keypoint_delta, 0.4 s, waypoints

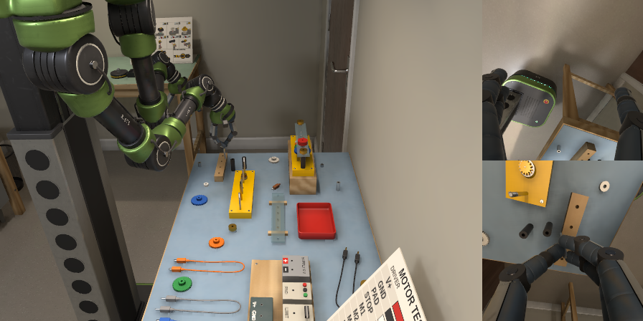R -101 725 1345, -3 100 1, -97 -2 -26, 0, tips 0 -6 145, 12 4 145, -12 9 146. L -296 737 1673, -1 100 -1, 96 1 26, 126, tips 0 75 145, 12 -74 147, -12 -74 147. Base. Camera 851, -3 51 86, 100 5 0

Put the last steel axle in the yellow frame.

R530501362500500498490499510t500506498i500498499m500493497 L500500500500500500500500500 B500500500
